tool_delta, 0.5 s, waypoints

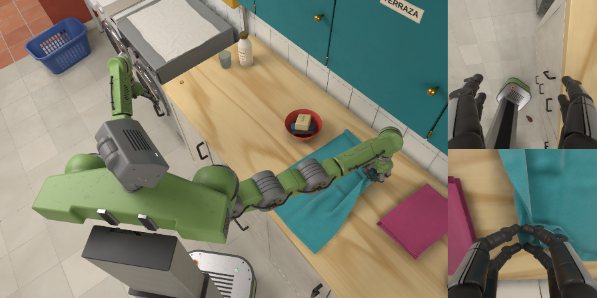R 433 1312 695, 0 100 0, -56 0 83, 2, tips 19 -11 145, 18 7 145, -18 9 145, -18 -9 145. L -551 1179 1057, 0 100 0, 90 0 44, 126, tips 18 74 147, 18 -74 147, -18 -74 147, -18 74 147. Camera 1395, -11 83 55, 99 14 0

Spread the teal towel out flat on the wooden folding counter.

R495453527502491499498t500504499i500494498m500492497r500508497 L500500500500500501500
